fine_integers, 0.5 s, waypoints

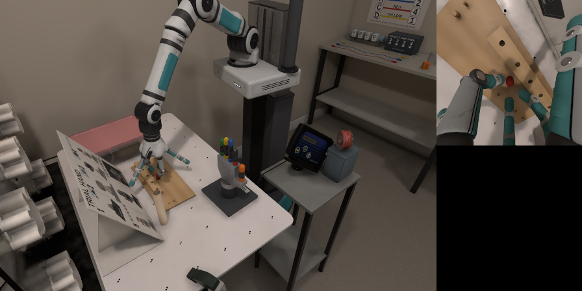R 600 255 52, 5 1 -100, 11 -99 0, 35, tips 0 -25 146, 113 -37 129, 15 20 146, -15 21 147, -113 -37 129. Base. Camera 730 1063 743, -35 -72 -60, -89 46 -3
59974,25451,5230,-31309,-1763,-816,3458,0,-2549,14610,11319,-3674,12885,1469,1999,14618,-1513,2061,14656,-11274,-3667,12927,0,0,0

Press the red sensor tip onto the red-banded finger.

60068,25412,3361,-31308,-1805,-915,2555,0,-2148,14610,11289,-3624,12909,1208,1630,14623,-1150,1574,14663,-11266,-3670,12933,5,6,0
